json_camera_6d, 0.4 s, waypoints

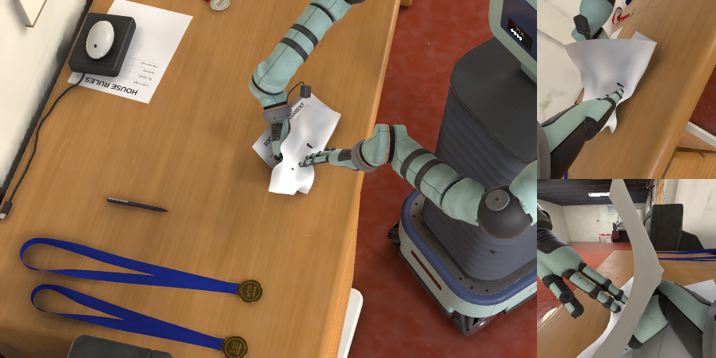R 80 -29 1726, 66 63 41, -47 78 -42, 51, tips 14 -6 104, 13 78 106, 5 36 62. L 156 2 1696, 1 63 77, 89 34 -29, 25, tips 47 -87 63, 23 -121 81, 3 -129 86. Camera 2253, -6 -49 -87
{"right": {"position": [0.080, -0.029, 1.726], "rotation": [0.581, -0.087, -0.809, -0.470, 0.775, -0.422], "gripper": 0.051, "thumb": [0.014, -0.006, 0.104], "index": [0.013, 0.078, 0.106], "middle": [0.005, 0.036, 0.062]}, "left": {"position": [0.156, 0.002, 1.696], "rotation": [0.450, -0.692, 0.564, 0.893, 0.343, -0.291], "gripper": 0.025, "thumb": [0.047, -0.087, 0.063], "index": [0.023, -0.121, 0.081], "middle": [0.003, -0.129, 0.086]}}

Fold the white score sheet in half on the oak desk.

{"right": {"position": [0.080, -0.028, 1.727], "rotation": [0.582, -0.086, -0.809, -0.470, 0.776, -0.421], "gripper": 0.053, "thumb": [0.013, -0.008, 0.103], "index": [0.012, 0.080, 0.106], "middle": [0.005, 0.036, 0.062]}, "left": {"position": [0.156, 0.002, 1.696], "rotation": [0.450, -0.692, 0.564, 0.893, 0.341, -0.295], "gripper": 0.025, "thumb": [0.047, -0.087, 0.062], "index": [0.022, -0.121, 0.081], "middle": [0.004, -0.128, 0.086]}}
